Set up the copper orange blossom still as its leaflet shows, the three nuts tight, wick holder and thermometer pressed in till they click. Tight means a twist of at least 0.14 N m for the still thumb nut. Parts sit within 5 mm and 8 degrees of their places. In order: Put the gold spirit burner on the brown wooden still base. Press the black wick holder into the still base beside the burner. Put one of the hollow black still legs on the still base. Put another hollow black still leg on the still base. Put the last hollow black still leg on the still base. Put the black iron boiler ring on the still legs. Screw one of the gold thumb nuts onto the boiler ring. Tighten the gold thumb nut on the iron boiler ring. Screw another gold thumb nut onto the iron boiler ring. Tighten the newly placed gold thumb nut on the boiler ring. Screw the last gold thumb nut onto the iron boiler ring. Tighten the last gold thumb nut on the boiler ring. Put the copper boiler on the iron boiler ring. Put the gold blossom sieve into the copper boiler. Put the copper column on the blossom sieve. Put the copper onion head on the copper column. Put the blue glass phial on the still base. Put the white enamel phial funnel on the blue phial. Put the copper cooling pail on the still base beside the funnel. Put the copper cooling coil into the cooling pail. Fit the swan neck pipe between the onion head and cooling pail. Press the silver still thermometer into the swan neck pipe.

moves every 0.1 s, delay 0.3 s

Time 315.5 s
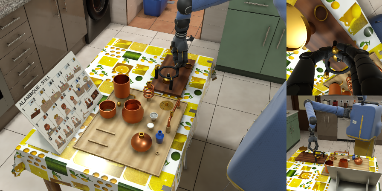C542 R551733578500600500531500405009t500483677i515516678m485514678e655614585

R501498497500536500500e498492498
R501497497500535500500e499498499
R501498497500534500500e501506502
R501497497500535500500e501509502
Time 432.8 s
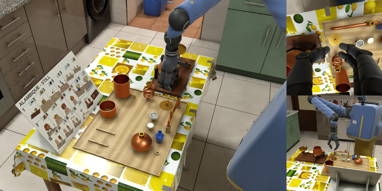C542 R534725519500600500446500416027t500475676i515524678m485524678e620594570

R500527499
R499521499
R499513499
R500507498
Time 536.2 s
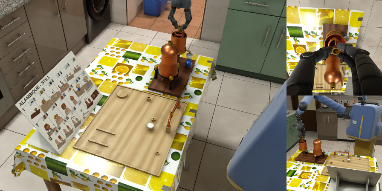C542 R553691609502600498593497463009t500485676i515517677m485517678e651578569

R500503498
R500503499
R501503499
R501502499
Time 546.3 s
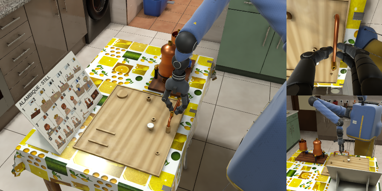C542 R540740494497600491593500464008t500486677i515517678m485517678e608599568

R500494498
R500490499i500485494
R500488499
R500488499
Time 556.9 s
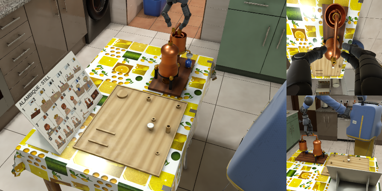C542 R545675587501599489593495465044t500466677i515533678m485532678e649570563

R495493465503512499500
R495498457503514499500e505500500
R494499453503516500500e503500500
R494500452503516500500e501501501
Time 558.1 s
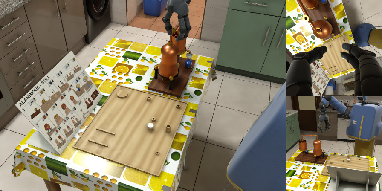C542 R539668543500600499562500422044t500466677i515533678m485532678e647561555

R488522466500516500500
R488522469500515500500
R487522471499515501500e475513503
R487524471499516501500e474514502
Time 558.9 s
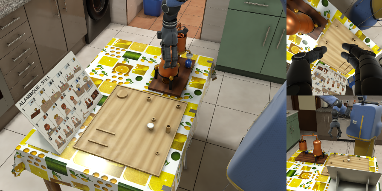C542 R528686514500600500517500401044t500466677i515533678m485532678e625568556

R487524470500516501500
R488523469500516500500
R487522470500515500500e469517493
R486524470500515501500e469518492
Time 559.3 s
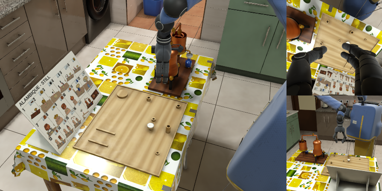C542 R522698502500600500492500400044t500466677i515533678m485532678e611575555

R486525470500516501500e469520493
R488524474500515501500e472521494
R491523479499512500500e477521496
R494523484499509500500e481520498
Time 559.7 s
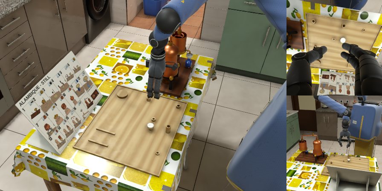C542 R516709489500600500468500405044t500466677i515533678m485532678e596583551

R496523489500505501500
R498524492
R499526494
R500527497
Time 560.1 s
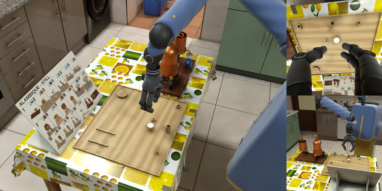C542 R512720480501600500450500413044t500466677i515533678m485532678e584591548

R501529499e491520503
R500527499e492518502
R500523499e493517502
R500515499e496513502
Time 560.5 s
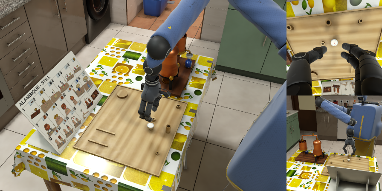C542 R511732477500600500449500414044t500466677i515533678m485532678e579600548

R500509499e498508502
hold
hold
hold
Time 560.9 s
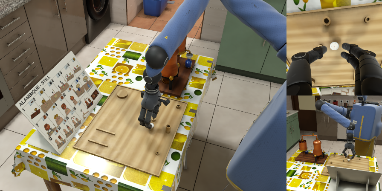C542 R511743477500600500449500414044t500466677i515533678m485532678e575606549

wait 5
R500502499
R500506499
R501509499
R502511499
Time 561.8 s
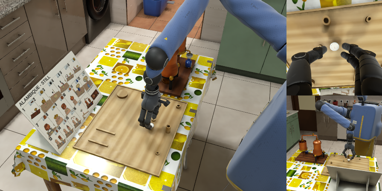C542 R511744478500600500449500414044t500466677i515533678m485532678e575607549

R502512499
R501511499
R499508499
R499505498
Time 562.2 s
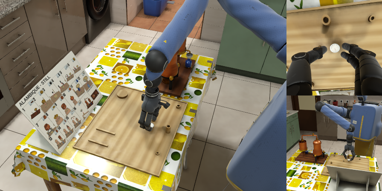C542 R511748478500600500449500414044t500466677i515533678m485532678e574610549

R500502498
hold
hold
Rt500504500i500496500m500496500
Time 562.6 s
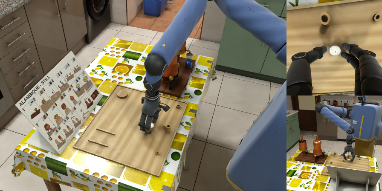C542 R511752478500600500449500414044t500466677i515533678m485532678e573613549

Rt500505500i500495500m500495500
Rt500505500i500495500m500495500
Rt500505500i500495500m500495500
Rt500505500i500495500m500495500
Rt500505500i500495500m500495500
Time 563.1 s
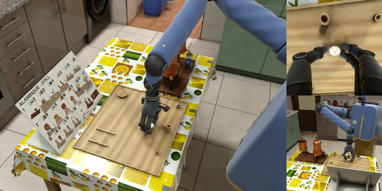C542 R511752478500600500449500414038t500469676i515530678m485530678e573613550

Rt500505500i500495500m500495500
Rt500499500i500495500m500500499
Rt500504499i500497499m500496499
R500500499t500513496i500492497m500490497
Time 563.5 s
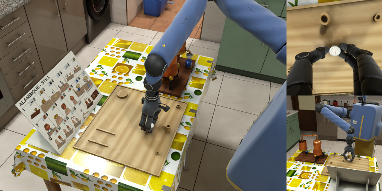C542 R511752478500600500449500414027t500475677i515524678m485525678e573613550

Rt500520492i500487495m500485495
Rt500516494i500490496m500488496
Ri500489496
Rm500487496
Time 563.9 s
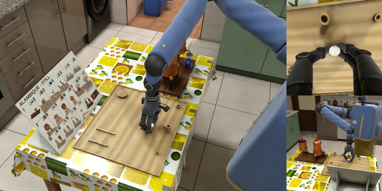C542 R511752478500600500449500414024t500476677i515522678m485523678e573613550

R500496499t500515494
R500493499t500516494i500488496
R500490499m500486496
R500488499m500486495e503492500
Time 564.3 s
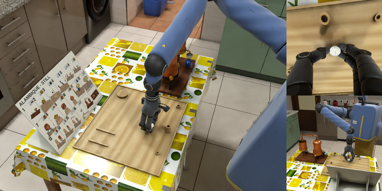C542 R511752478500600500449500414023t500477676i515522678m485523678e573613550

R500487499t500517493i500487495m500485495e503490499
R500486499500499500500
R500481499500498500500t500518493
R499475499500496500500i500486495m500484495
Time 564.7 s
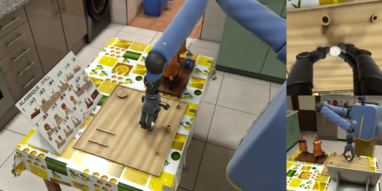C542 R511749478500600500449500414023t500477676i515522678m485523678e574610549

R500468499500495499500
R501462499500494499500t500519492m500484494e512474497
R500459499500493500500t500520492i500485495m500483494e514471495
R499456499500493500500e514472495
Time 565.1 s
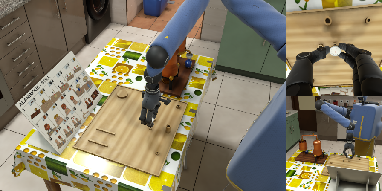C542 R511741478499600500452499412022t500477676i515521678m485523678e577605549

R499456500500493500500e515474496
R500458503500493499500e517475497
R502461506500493499500e518477498
R503462508500493500500e520478500
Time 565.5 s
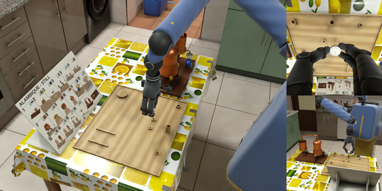C542 R511723478499600500461499408022t500477676i515521678m485523678e583592547

R505464512500491500500
R506467516500489499500
R507468521501487499500
R508469526501485500500
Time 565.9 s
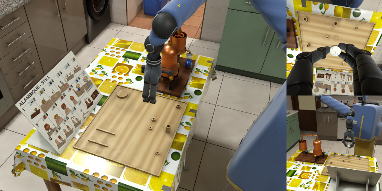C542 R512705481499600500472499404022t500477676i515521678m485523678e592580546

R510471530500484500500e532482505
R512473533500484499500
R511474534501485499500
R510475535501485500500
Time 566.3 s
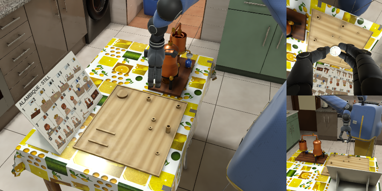C542 R515691491499600500491500400022t500477676i515521678m485523678e604572548

R511477535500485500500
R512477536500484500500e528488502
R513476537501484499500e527487499
R513476535501485500500e525489499
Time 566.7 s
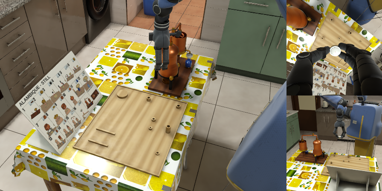C542 R520681505500600500513500401022t500477676i515521678m485523678e618565551

R512478536501485500500
R512479537501485500500
R512483537501485499500
R511486537501486499500
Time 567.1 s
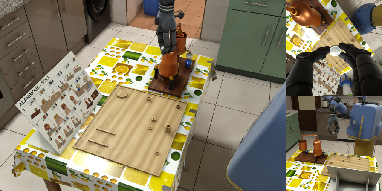C542 R526670523500600499539499408022t500477676i515521678m485523678e632560551

R509491535501487500500e513496499
R509494535501488500500
R509495535501488500500
R509498534501488500500
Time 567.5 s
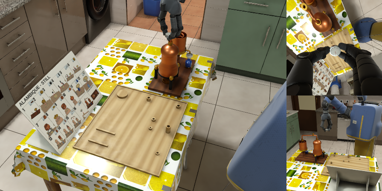C542 R531662541500600499559499420022t500477676i515521678m485523678e641558551

R509499535501488500500
R509499535501488500500e504500501
R509499532501490500500
R508500527501491500500
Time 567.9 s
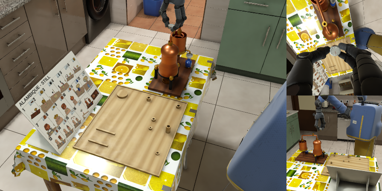C542 R536661557500600499574499432022t500477676i515521678m485523678e646557552

R506502519501493500500
R503504511501496500500
R501507503501498500500
R500510499
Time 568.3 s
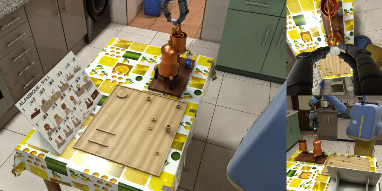C542 R540662572500600499584499446022t500477676i515521678m485523678e648557553

R500509498501500500500
R500507499
hold
hold
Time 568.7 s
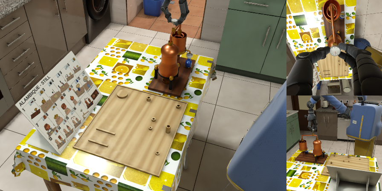C542 R540665576500600499586500449022t500477676i515521678m485523678e648559554

hold
hold
R500499498
hold
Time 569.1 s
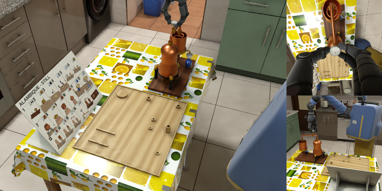C542 R540667576500600500586500449022t500477676i515521678m485523678e648560555

R500498498
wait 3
R501500498
R501501498
R501502499
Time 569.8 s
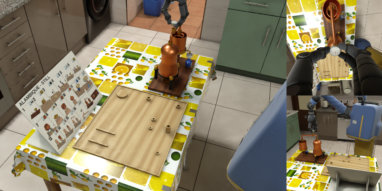C542 R540667576500600500586500449022t500477676i515521678m485523678e648560555

R500502499
R500502498
R500502498
R501502499
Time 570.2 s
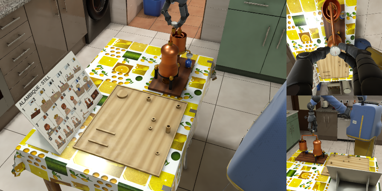C542 R541669576500600500586500449022t500477676i515521678m485523678e649560556

R501502498
R500503498
R500504498
R500504498
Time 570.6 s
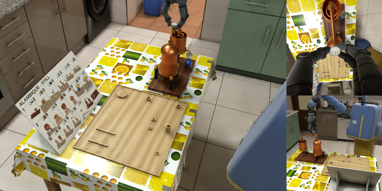C542 R541670576500600500586500449022t500477676i515521678m485523678e649561556

R500503498
R500504498e498502501
R500506499
R500506498
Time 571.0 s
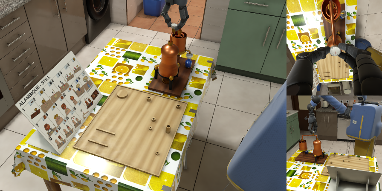C542 R541671575500600500586500449022t500477676i515521678m485523678e649562557

R500506498
hold
hold
R500505499
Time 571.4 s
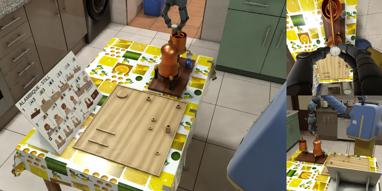C542 R541673575500600500586500449022t500477676i515521678m485523678e648562557

R499505499
R499506499
hold
R500507498
hold
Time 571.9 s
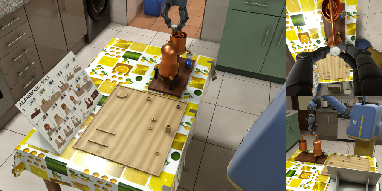C542 R541673576500600500586500449022t500477676i515521677m485523678e648562557

hold
R500505498
R500504498
R501503498
R501502498
R500500498
R500499498
R500498498
R500497498
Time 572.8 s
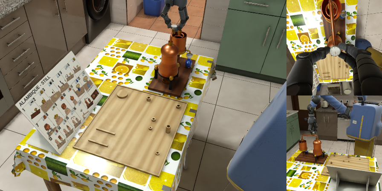C542 R541673576500600500586500449022t500477676i515521678m485523678e648562557

R500496498
R500495499
hold
hold
R500498498
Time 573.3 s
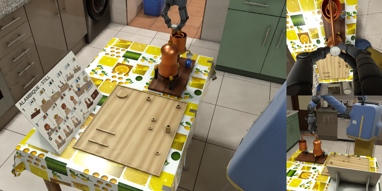C542 R541672576500600500586500449022t500477676i515521678m485523678e648562557

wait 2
R500499498
R500500498
R499501499
R499501499
R499501499
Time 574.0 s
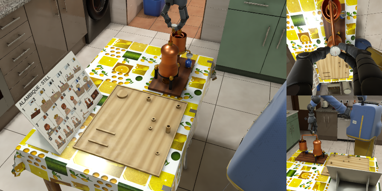C542 R541672576500600500586500449022t500477676i515521678m485523678e648562557

R500501498
hold
hold
R500501499
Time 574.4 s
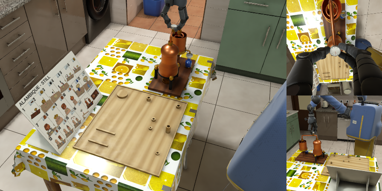C542 R540673576500600500586500449022t500478676i515521678m485523678e648562557

hold
Rt500515494i500488496m500487496
Rt500505499i500496499m500496499
Rt500499500i500501500m500501500
Rt500498500i500502500m500502500
Rt500497500i500503500m500503500
Rt500496500i500504500m500504500
Rt500488500i500513500m500512500
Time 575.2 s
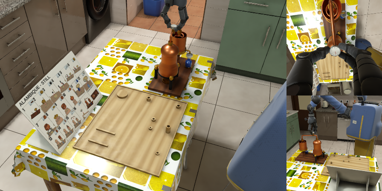C542 R540673576500600500586500449024t500477676i515522678m485524678e648562557

Rt500488500i500513500
hold
hold
hold
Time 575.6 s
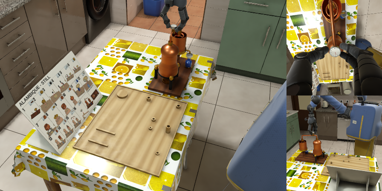C542 R540673576500600500586500449037t500470676i515528678m485530678e648562557

hold
R500496498t500496500i500504500m500504500
R500492498t500487500i500513500m500513500
R500487498t500480500i500520500m500520500
R500482498
